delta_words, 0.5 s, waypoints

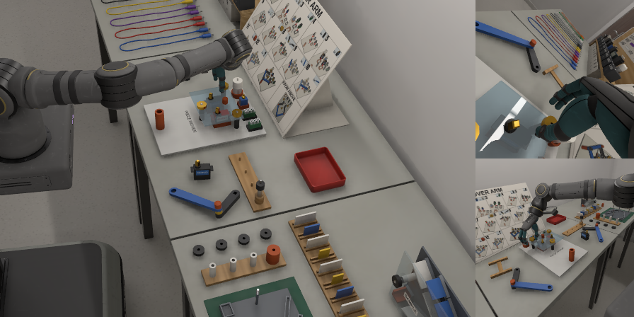R -9 1069 1356, 0 100 0, -24 0 97, 40, tips 13 13 105, 17 65 106, 4 66 105. Camera 1134, 3 71 71, 100 -4 0

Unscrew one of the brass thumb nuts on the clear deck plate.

R right 4 up 15 near 5 close 2t500502499i500500500m500499500
